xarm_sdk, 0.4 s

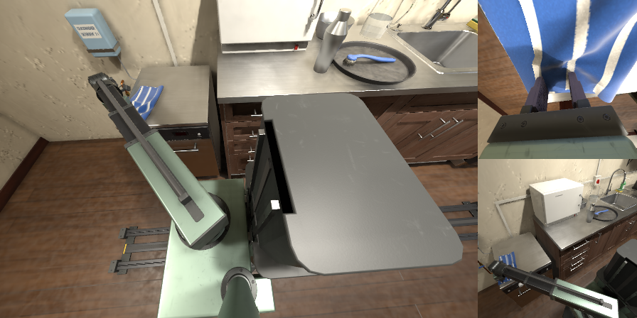R 476 -542 735, 1 0 -100, -100 3 -1, 37. Base. Camera -50 102 1313, -3 -52 -85, -100 7 0
arm.set_servo_cartesian([475.8, -542.1, 734.6, -179.5, 0.1, -91.7])
arm.set_gripper_position(337)
base.move(0.0, 0.0, 0.0)

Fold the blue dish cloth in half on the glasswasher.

arm.set_servo_cartesian([463.3, -542.3, 734.6, -179.5, 0.2, -89.0])
arm.set_gripper_position(346)
base.move(-0.2, 0.0, 0.0)
